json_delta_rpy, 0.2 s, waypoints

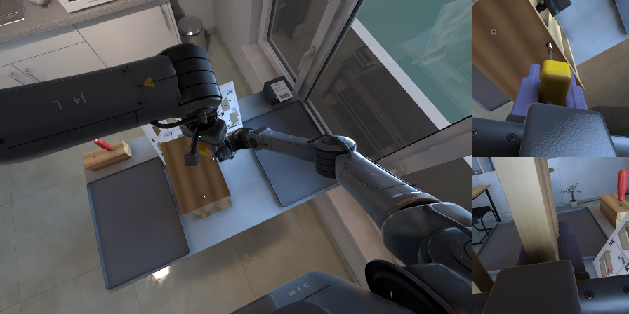R 505 12 220, 2 100 1, 100 -2 0, 20. L 433 -41 451, 0 0 -100, -69 -72 0, 26. Base. Camera 209 -21 964, 30 -13 -94, -40 -92 0

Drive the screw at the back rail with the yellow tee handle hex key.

{"right": {"position": {"x": -0.5, "y": 0.0, "z": 0.6}, "rotation": {"roll": -0.3, "pitch": 0.1, "yaw": 0.4}, "grip": 0.00}, "left": {"position": {"x": 0.5, "y": 0.1, "z": -5.3}, "rotation": {"roll": 0.0, "pitch": 0.0, "yaw": 0.6}, "grip": 0.00}, "base": {"forward": 0.6, "left": 0.2, "turn_left": 0.0}}
